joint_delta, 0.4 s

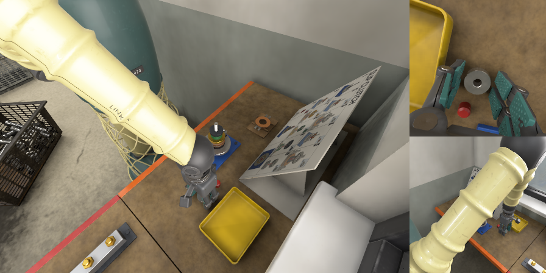R joints 136 9 17 111 -35 -32 -55, 689 -140 21, 0 0 -100, -100 -3 0, 52. Torso joints 608. Base. Camera 874 -261 588, -47 40 -79, 71 70 -7

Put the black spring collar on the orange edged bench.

R504502501500501497499500 B500500500
